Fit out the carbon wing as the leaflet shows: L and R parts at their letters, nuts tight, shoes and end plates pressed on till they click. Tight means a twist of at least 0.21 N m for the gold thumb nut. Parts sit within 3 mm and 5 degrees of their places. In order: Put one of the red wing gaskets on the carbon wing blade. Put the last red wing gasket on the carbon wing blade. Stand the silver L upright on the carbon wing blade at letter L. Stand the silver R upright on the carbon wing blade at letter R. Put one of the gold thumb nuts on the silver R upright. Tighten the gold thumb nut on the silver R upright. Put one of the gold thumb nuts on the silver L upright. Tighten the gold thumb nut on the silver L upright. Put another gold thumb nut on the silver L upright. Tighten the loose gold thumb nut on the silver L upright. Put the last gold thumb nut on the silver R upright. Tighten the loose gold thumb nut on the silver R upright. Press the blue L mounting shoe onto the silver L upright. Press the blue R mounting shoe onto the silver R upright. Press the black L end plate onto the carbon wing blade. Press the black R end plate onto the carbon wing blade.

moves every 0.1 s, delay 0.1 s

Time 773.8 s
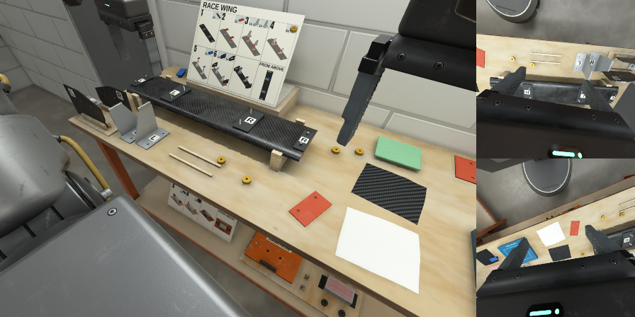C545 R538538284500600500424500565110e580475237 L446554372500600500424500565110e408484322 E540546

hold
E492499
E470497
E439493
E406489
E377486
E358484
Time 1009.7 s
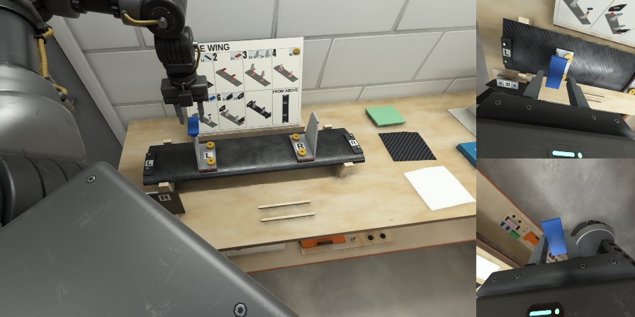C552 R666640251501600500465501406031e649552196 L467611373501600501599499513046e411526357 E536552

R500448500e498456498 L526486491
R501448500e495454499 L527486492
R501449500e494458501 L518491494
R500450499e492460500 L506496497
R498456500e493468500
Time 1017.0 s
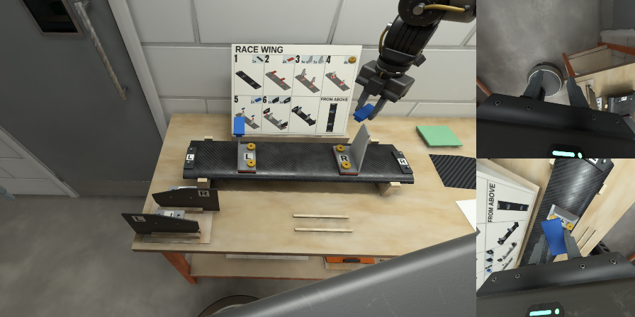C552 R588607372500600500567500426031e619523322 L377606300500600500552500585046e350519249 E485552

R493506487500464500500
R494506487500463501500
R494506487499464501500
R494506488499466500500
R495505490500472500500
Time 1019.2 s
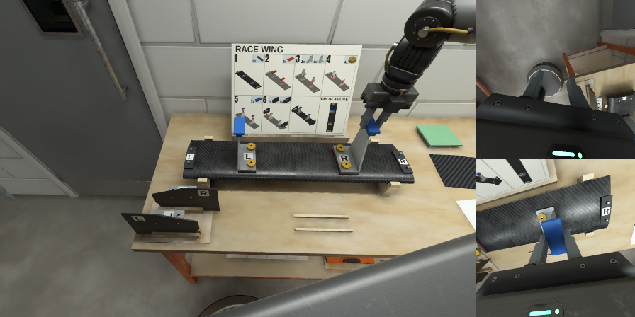C552 R595616370500600499600500497031e623527320 L377606300500600500552500585046e350519248 E485552

R500500500
hold
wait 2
R499501500
R499503500
R500504500
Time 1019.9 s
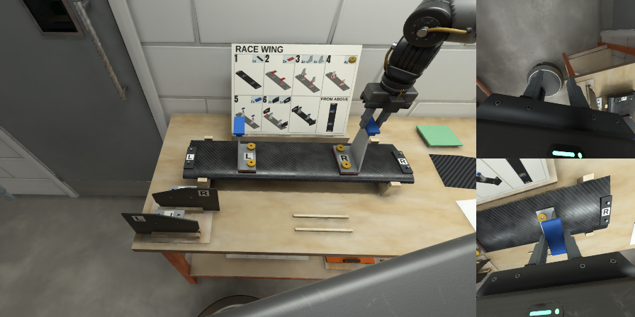C552 R595617370500600499600500497031e623528321 L377606300500600500552500585046e350519249 E485552

R500505500
R500505500
R500505500
R500504500
R500505499
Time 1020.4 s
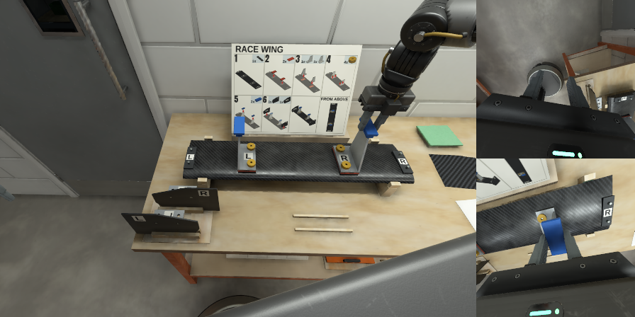C552 R595619370500600499600500497031e623529321 L377606300500600500552500585046e350519249 E485552

R500504499
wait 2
R500503499
R500504499
hold
R500503500
R500502500
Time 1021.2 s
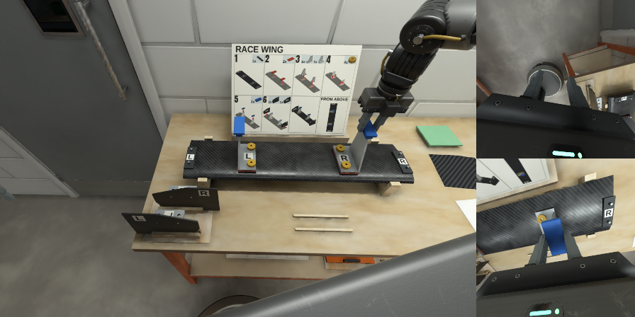C552 R595620371500600500600500497031e623529321 L377606301500600500552500585046e350519249 E485552

R500500500
hold
R500499500
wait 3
R500498500499500500515
hold
hold
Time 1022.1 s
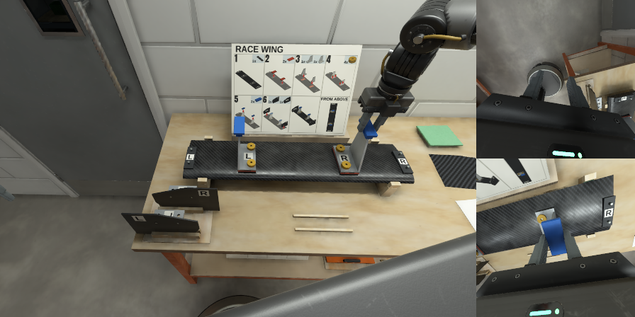C552 R595620370500600499600500497042e623529321 L377606300500600500552500585046e350519249 E485552

R500500499
R500497499 L506502501500499500500
R500491499 L517506503500496500500
R500484500 L531510505499494500503
R500479501 L542514507499491500500
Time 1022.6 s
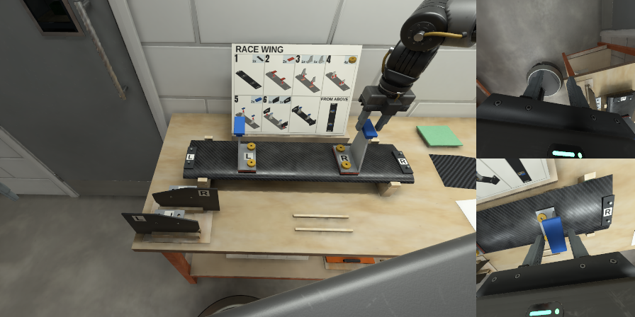C552 R595617370500600499600500497046e623528321 L382607301500600500549500587046e352519253 E485552

R501482501 L549516509499490500496e521498542
R500490501 L551518510499489500500
L551517510499489500494
R500500500 L551518509498489500500
L552517509499489500500
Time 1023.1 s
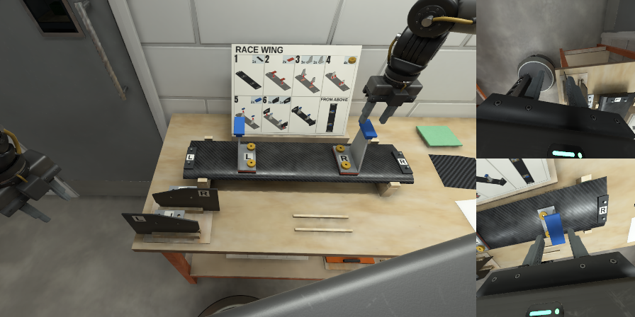C552 R595612370500600499600500497046e623526320 L405616306499600498533502594043e364521275 E485552

L551517509499489500500e539507544
L551517509499489500500
L551517509499489500503
L551517509499489500500
L550517509499489500500
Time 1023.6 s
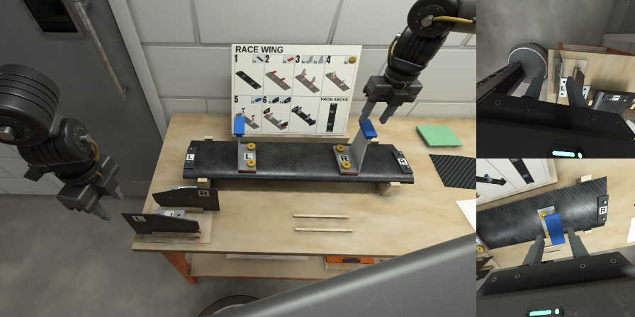C552 R595612370500600499600500497046e622525320 L431624310499600495515505599046e384526296 E485552

L545515508499490500494
L534512506499492500500e531509519
L521507504
L509503501
hold
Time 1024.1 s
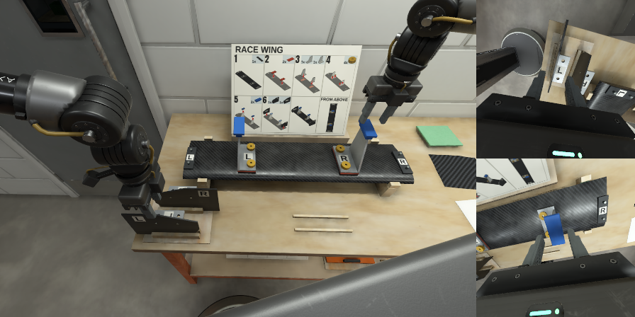C552 R595612370500600499600500497046e622526320 L448631313499600493502507600040e398530304 E485552

hold
hold
L500500500500499500500
hold
hold
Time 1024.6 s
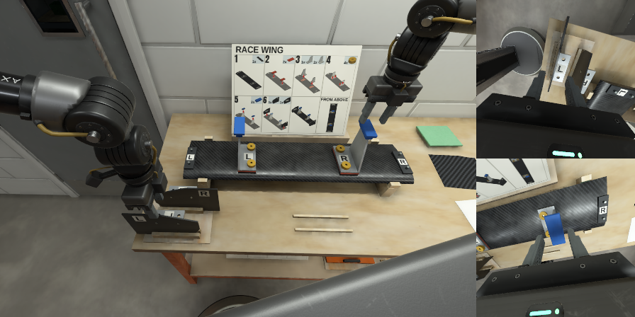C552 R595612370500600499600500497046e622526320 L449631313499600494501506600040e398531304 E485552

hold
L500509498500501500488
L501519497500501499484
L501526497
R500500500 L500526498
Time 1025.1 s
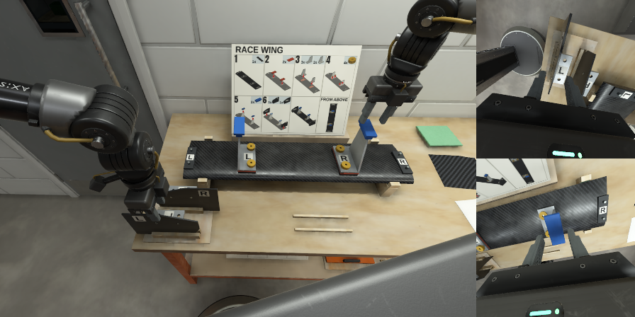C552 R595612370500600499600500497046e622526320 L449637312500600493502507600024e398536306 E485552

L500526498
L500524498
L500520498
L500514499
L500508499
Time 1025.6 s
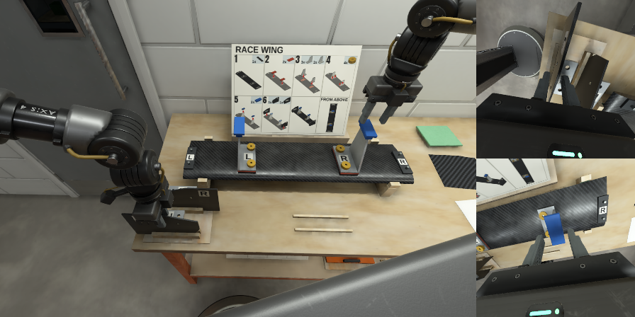C552 R595612370500600499600500497046e623526320 L449648312500600493502507600024e398545307 E485552

hold
hold
L500499500500500500476
hold
hold
hold
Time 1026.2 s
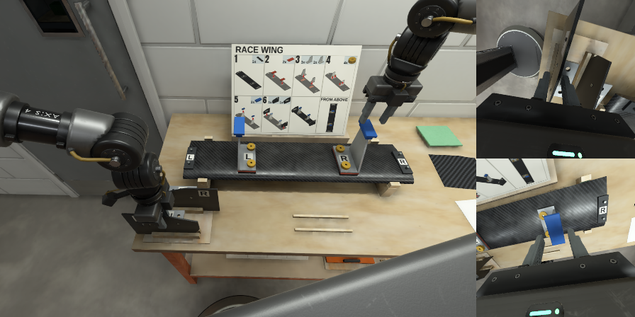C552 R595612370500600499600500497046e623526320 L449648312500600494502506600017e399545307 E485552

hold
hold
L500499500
L500492500
L500483500e498485498
L500477500e498478497
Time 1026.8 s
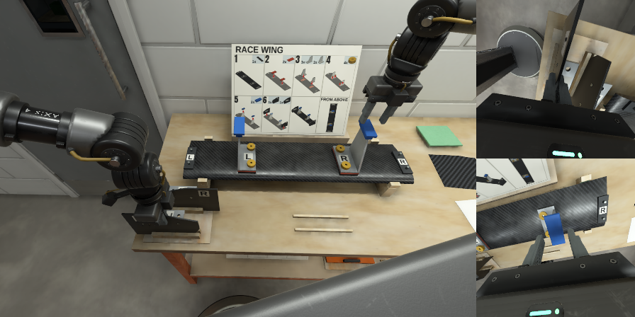C552 R595612370500600499600500497046e623526320 L449647311500600493502507600004e398543307 E485552

L500476499
L500475499
L499475500
L500477500
L500481500
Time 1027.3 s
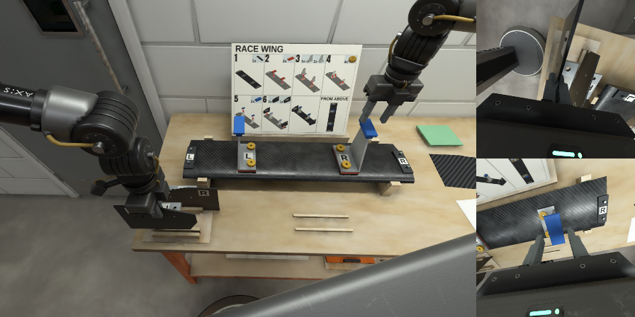C552 R595611370500600499600500497046e623525320 L449634311500600494502506600004e397533305 E485552

L500488500
hold
hold
hold
L496488507500506500500
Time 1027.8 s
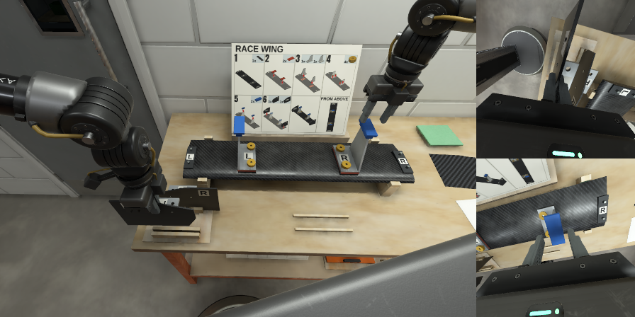C552 R595611370500600499600500497046e623525320 L449630312500600493502507600004e397530304 E485552

L493474514501512500500
L490460523501519500500e498466489
L488454528501523500500e500462487
L488455533501525500500e503465488
L488462537502525500500e507472491
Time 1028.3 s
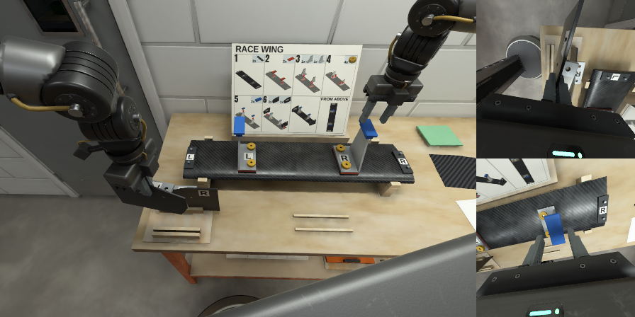C552 R595611370500600499600500497046e623525320 L445615321499600495529506596004e396517299 E485552

L489470543502525500500e513480497
L490478547501525500500e519486502
L492486553501525499500e526494508
L494494557501525499500e532502513
L495501557502525500500e536508516
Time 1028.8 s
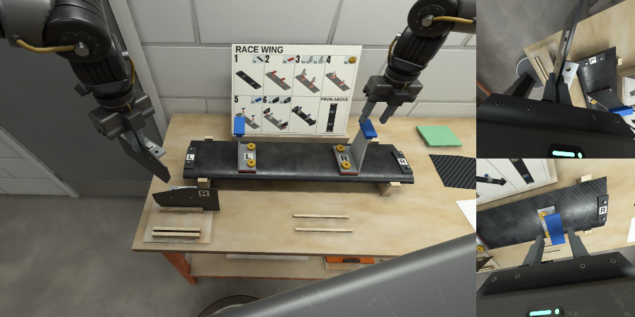C552 R595612370500600499600500497046e623525320 L440603344499600496566504575004e407511301 E485552

L496507553502525500500e536517518
L498516545502526500500e531528519
L501526536502526499500e525537519
L503538525501526499500e518540516
L506547517501525499500e514540513
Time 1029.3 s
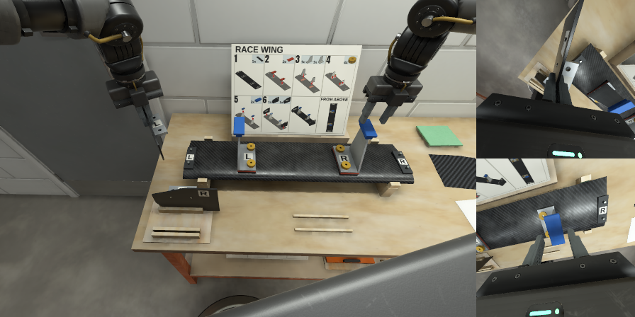C552 R595612370500600499600500497046e622525320 L439610367499600499592502540004e421525310 E485552

L508554509501525499500e509544511
L509556504501524499500e506546509
L508548502501520499500e505539506
L506536501501515500500
L504519500501508500500
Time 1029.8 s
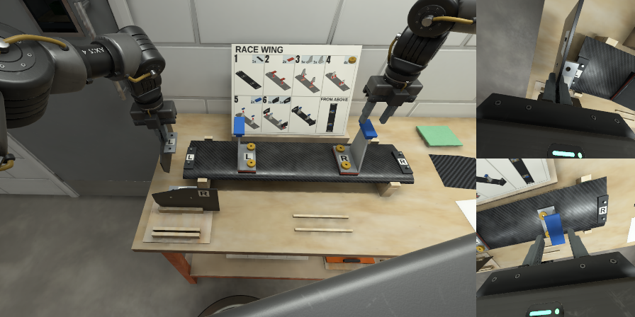C552 R595612370500600499600500497046e623526320 L442635371500600500600500502004e426544314 E485552

L502506499
hold
hold
hold
hold
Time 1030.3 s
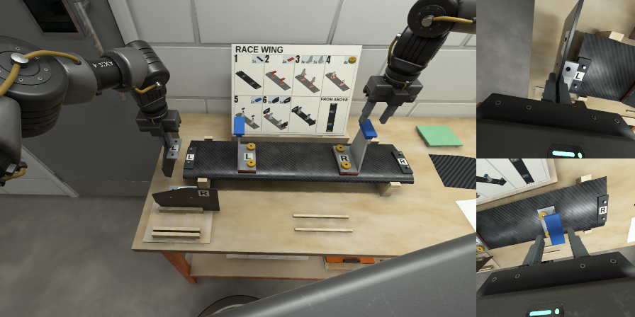C552 R595612370500600499600500497046e623525320 L443638371500600500600500497004e426545314 E485552

hold
L509503499
L517506499
L524509498
L523509499
L519509499e519515501
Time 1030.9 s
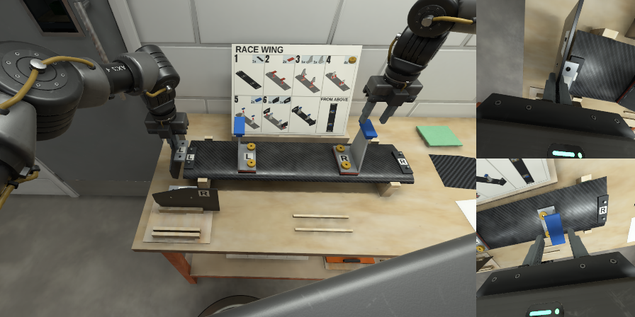C552 R595612370500600499600500497046e622525320 L451641370500600500600500497004e432548314 E485552

Re502502499 L512507500499500500500e515514500
L505505499e508508500
Re501505497
hold
hold
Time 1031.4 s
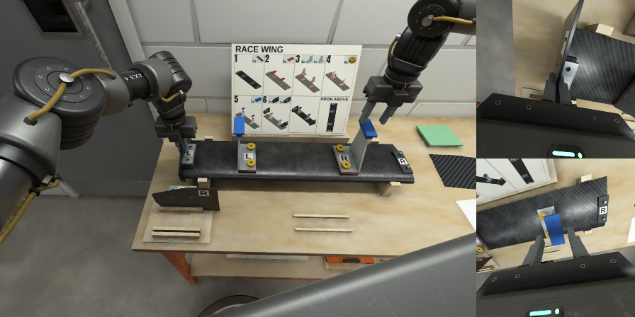C552 R595612370500600499600500497046e623526319 L454643370500600499600500497004e436552314 E485552

hold
hold
hold
L500500500
L500502500501501501500
L500503500
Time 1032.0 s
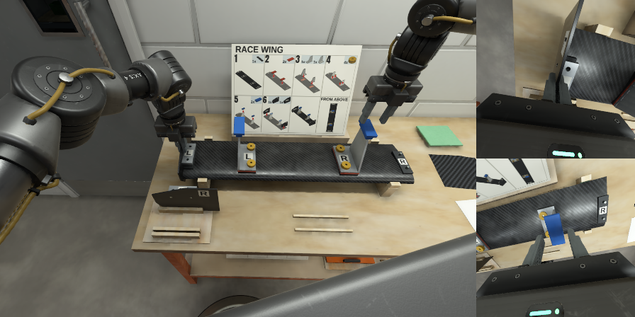C552 R595612370500600499600500497046e623527320 L454644371500600500600500497004e436552314 E485552

L500504499
L499504500
L499505500
L499504501
L499504500
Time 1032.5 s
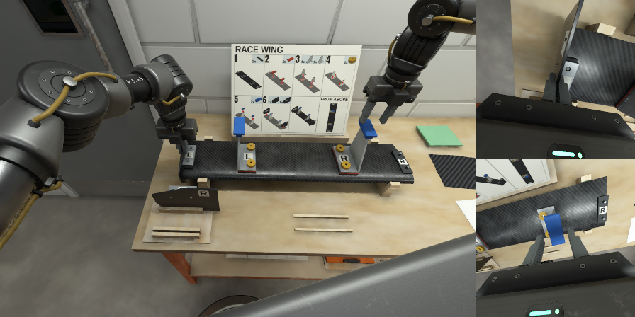C552 R595612370500600499600500497046e623527320 L454646370499600500600501496004e436554314 E485552

hold
L499501500
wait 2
L499503500
L499504500
L499506500
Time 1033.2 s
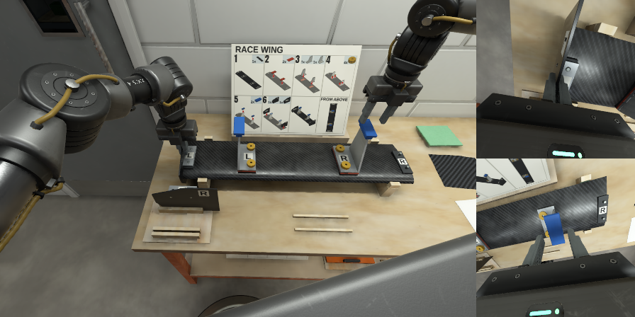C552 R595612370500600499600500497046e623527320 L454647371500600500600500496004e437555315 E485552

L499507500
hold
hold
L499505500
L499503500
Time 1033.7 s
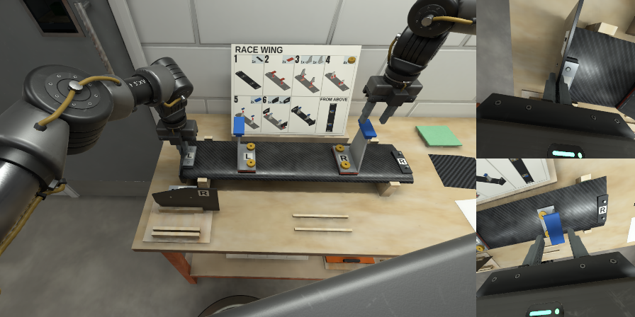C552 R595612371500600499600500497046e623527320 L454647371500600500600500496004e437555315 E485552

L499501500
L499499500
L499498500
L499497500
hold
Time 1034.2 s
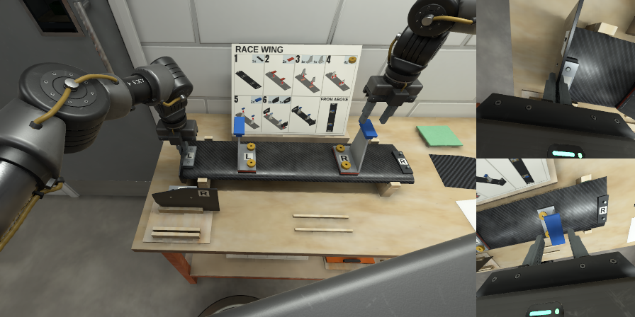C552 R595612370500600499600500497046e623527320 L454647370500600500600500496004e436554314 E485552

hold
hold
L500499499500500500500
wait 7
L500500499500500500514
hold
hold
hold
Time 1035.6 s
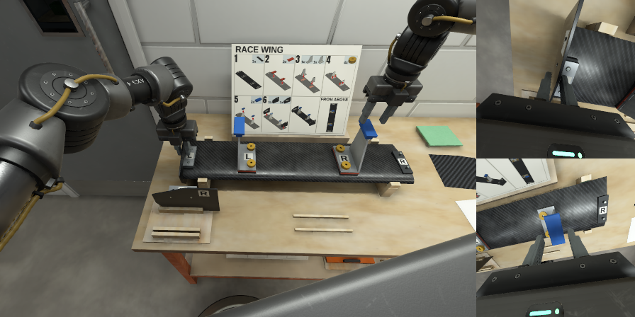C552 R595612370500600499600500497046e623527320 L454647370500600500600500496018e436554315 E485552

R497499499500499500500 L499498501
R486496496500496501500 L499490501
R472491493500491501503 L499482501
R458486488500487501500 L499475500
R449484485500484500497 L499474499
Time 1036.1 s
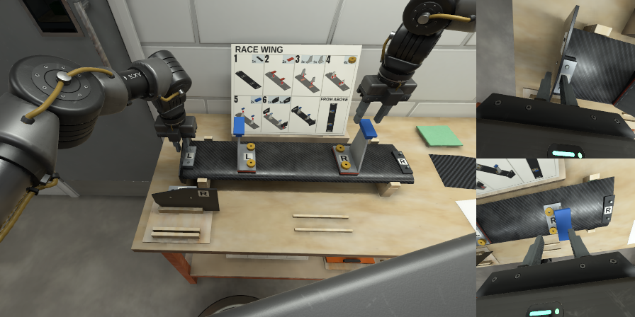C552 R585609368499600499600501507049e620524321 L454641371500600500600500496018e435550314 E485552

R444483484500483501500e478483511 L499474499
R444484485500482501495 L498477498500500500500
R445484485500482501500 L490478493
R445484485499482501500 L479477488
R444483484499482501500 L467472481
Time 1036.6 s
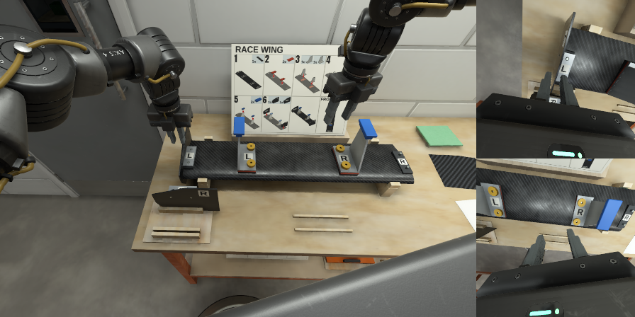C552 R558601360499600499593501537044e607517327 L450629368499600500600501497018e426540313 E485552

R443483484500483501500e464482511 L460467477
R444485484500483501503e462482510 L458463475
R446488484500482501500e460485510 L459462474
R447495485499482501500e459491511 L459463474
R448502485499483501495e458495511 L459464475
